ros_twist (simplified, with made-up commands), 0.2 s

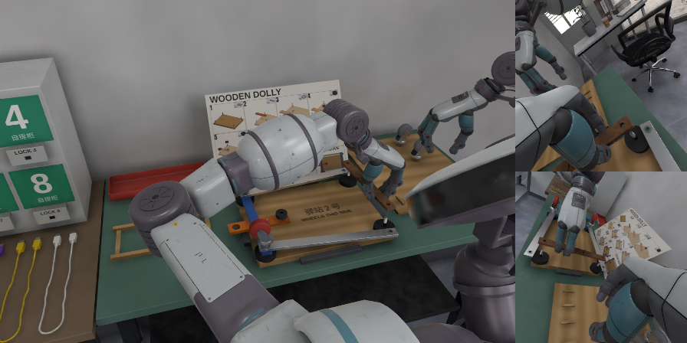R 737 -379 164, 0 0 -100, 50 87 0, 39, tips 21 28 153, 30 87 155, 6 87 154. L 663 -157 107, 5 1 -100, -3 100 1, 19, tips 21 -37 153, 29 -77 154, 6 -77 154. Base. Camera -89 341 771, 80 -19 -57, -25 -97 -3

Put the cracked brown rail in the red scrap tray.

right_twist: {linear: {x: 0.000, y: 0.000, z: 0.000}, angular: {x: 0.00, y: 0.00, z: 0.00}}
right_gripper: {position: 0.039}
right_thumb: {thumb_x: 0.000, thumb_y: 0.000, thumb_z: 0.000}
right_index: {index_x: 0.000, index_y: 0.000, index_z: 0.000}
right_middle: {middle_x: 0.000, middle_y: 0.000, middle_z: 0.000}
left_twist: {linear: {x: 0.001, y: 0.008, z: 0.105}, angular: {x: 0.00, y: 0.00, z: 0.00}}
left_gripper: {position: 0.004}
left_thumb: {thumb_x: -0.005, thumb_y: 0.002, thumb_z: 0.000}
left_index: {index_x: 0.000, index_y: 0.000, index_z: 0.000}
left_middle: {middle_x: 0.003, middle_y: 0.005, middle_z: 0.002}
cmd_vel: {linear: {x: 0.000, y: 0.000}, angular: {z: 0.00}}
